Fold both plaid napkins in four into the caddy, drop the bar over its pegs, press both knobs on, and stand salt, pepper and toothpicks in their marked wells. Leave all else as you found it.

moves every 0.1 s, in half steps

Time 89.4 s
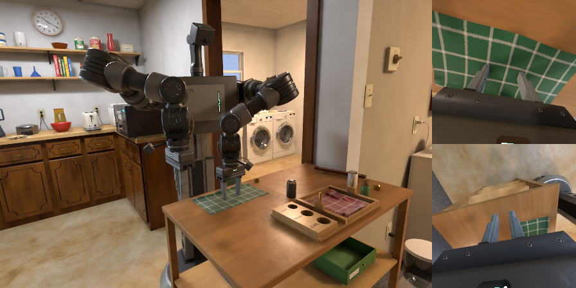C512 R470568425500600500447500585022e415476438 L511598475500600500419500441061e561495484

hold
hold
L500492502500504500497
L502472502500508500500
L502464500500508500497
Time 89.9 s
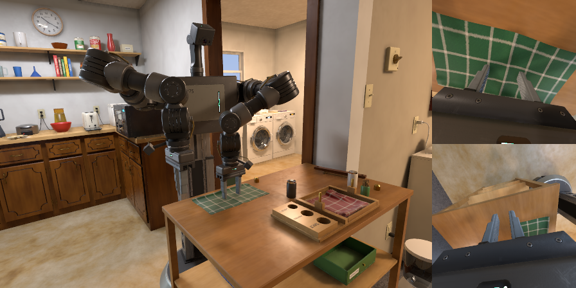C512 R470568425500600500447500585022e415476438 L511596476500600500418500443058e562493484

L500476500500504500497
hold
hold
hold
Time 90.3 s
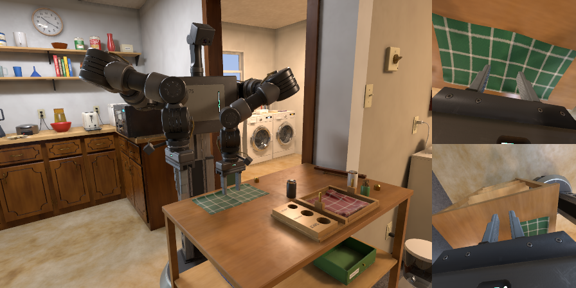C512 R470568425500600500447500585022e415476438 L511593476500600500417500445055e562491484

hold
hold
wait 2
L498514496500494500500e496508498
L493528493500488500500e489516495
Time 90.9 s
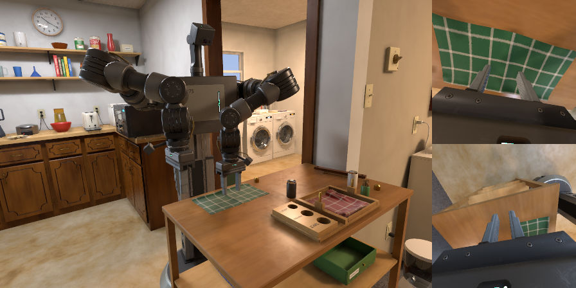C512 R470568425500600500447500585022e415476438 L511594475500600500417500444055e562491484

L493530495e490522497
L496520498
L500512502
L502504500500500500497
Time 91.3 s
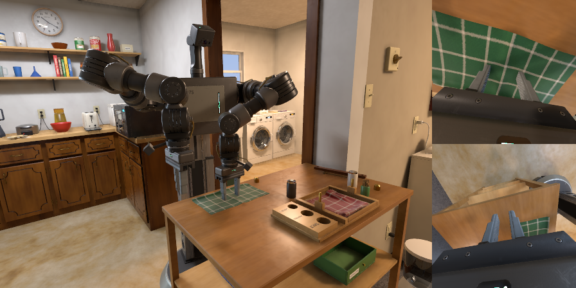C512 R470568425500600500447500585022e415476439 L510598475500600500420500441055e560495484

hold
hold
L502504500500500500497
hold
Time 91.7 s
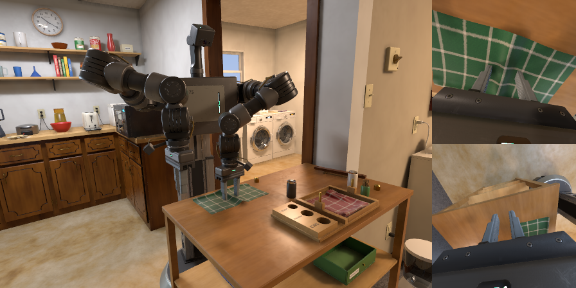C512 R470568425500600500447500585022e415476438 L510598475500600500420500440050e560495484

L502504502500500500497
hold
L500504500500500500497
hold
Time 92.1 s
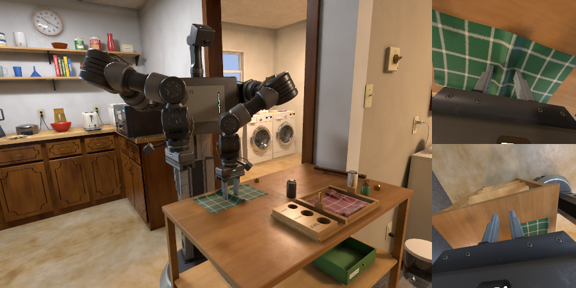C512 R470568425500600500447500585022e415476438 L510598475500600500420500440044e560495484

L500504500500500500497
hold
L500504500500500500497
hold
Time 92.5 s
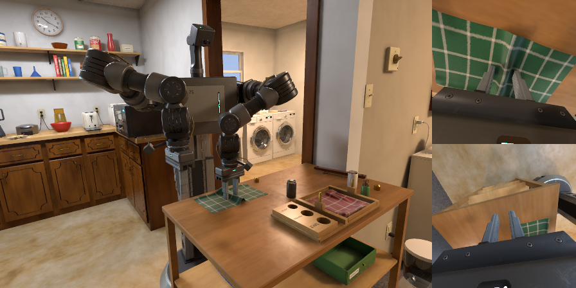C512 R470568425500600500447500585022e415476438 L510598475500600500420500440038e560495484

L500504500500500500497
hold
L502504502500500500497
hold
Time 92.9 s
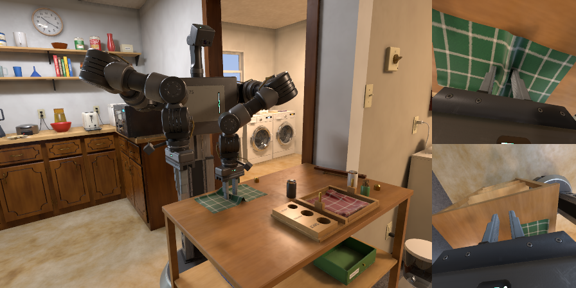C512 R470568425500600500447500585022e415476438 L510598475500600500420500440033e560495484

L502504500500500500497
hold
L500504500500500500497
hold
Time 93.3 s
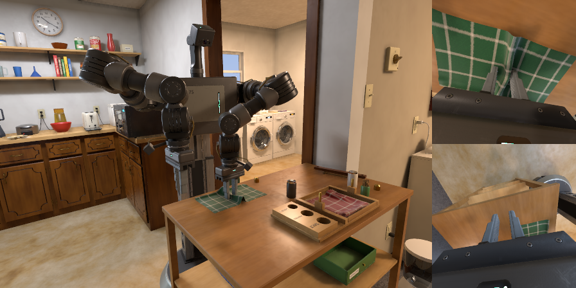C512 R470568425500600500447500585022e415476438 L510598475500600500420500440027e560495484

L500504500500500500497
hold
L500504500500500500497
hold
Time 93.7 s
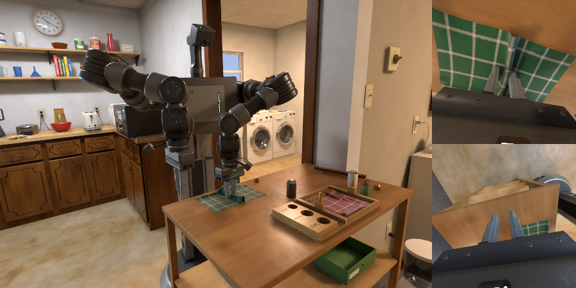C512 R470568425500600500447500585022e415476438 L510598475500600500420500440021e560495484

L500504502500500500497
hold
L502504500500500500497
hold
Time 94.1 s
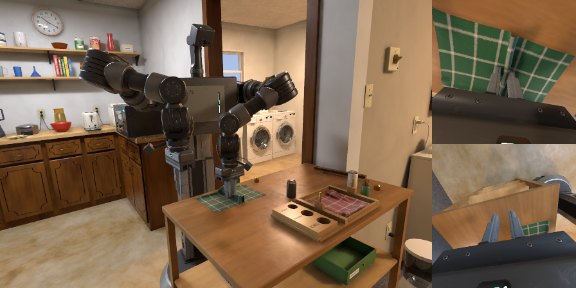C512 R470568425500600500447500585022e415476438 L510598475500600500420500440016e560495484

L500504500500500500497
hold
L500504500500500500497
hold
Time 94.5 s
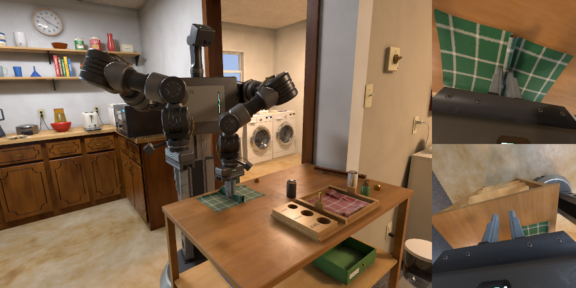C512 R470568425500600500447500585022e415476438 L510598475500600500420500440010e560495484

L500504500500500500497
hold
L500504500
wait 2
L500504500500500500540
L500504500500500500540
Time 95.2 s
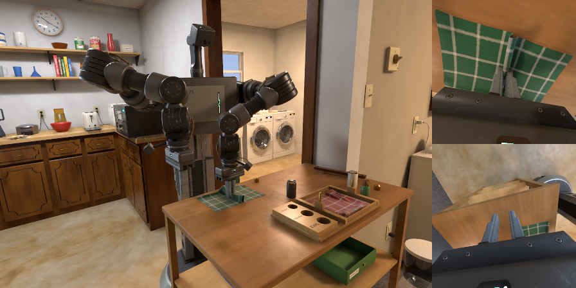C512 R470568425500600500447500585022e415476438 L510598475500600500420500440008e560495484

L500504500500500502540
L500504500500500502540
L502504500500500500528
hold
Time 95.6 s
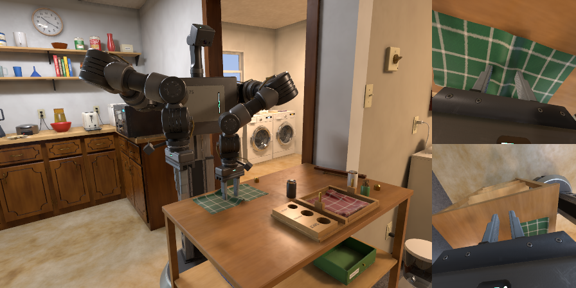C512 R470568425500600500447500585022e415476439 L510598475500600500420500440054e560495484

hold
hold
L502492502500504500497
L504470504500510500500
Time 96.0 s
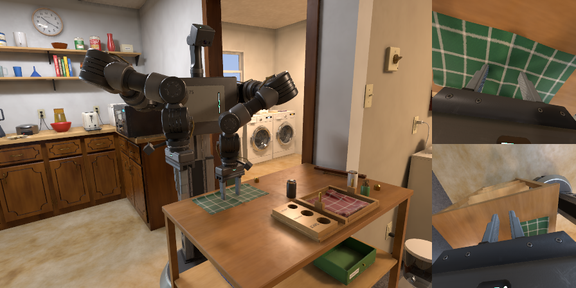C512 R470568425500600500447500585022e415476439 L510597475500600500419500442059e560494484

L502462502500512500500
L500476502500508500497
hold
hold
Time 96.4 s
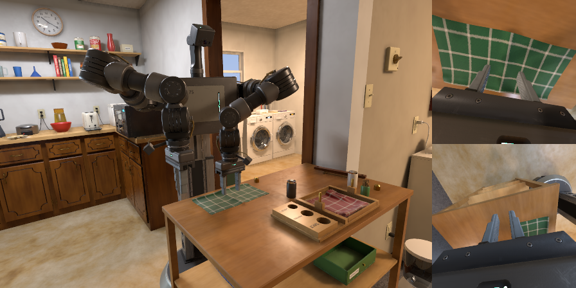C512 R470568425500600500447500585022e415476438 L510592475500600500416500446056e561490484

hold
hold
hold
L500498500500500500497
hold
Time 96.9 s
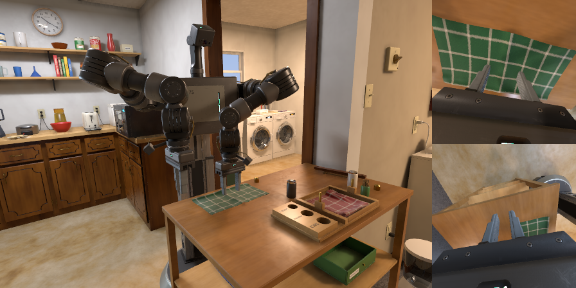C512 R470568425500600500447500585022e415476438 L510593475500600500416500446056e561490484

L500508500500496500500
L500524500500490500500
L500532500500490500500
L500528500
